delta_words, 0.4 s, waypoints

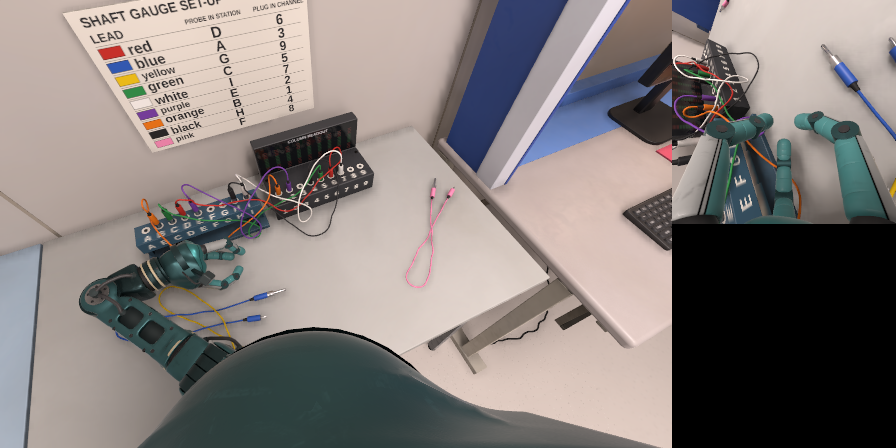R -232 640 336, 60 66 45, -52 76 -40, 30, tips 0 -24 153, 20 12 152, -20 12 152. Base. Camera 1558, 0 83 56, 100 0 0

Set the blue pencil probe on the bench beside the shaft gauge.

R right 0t500500500i500500500m500500500 B443499506
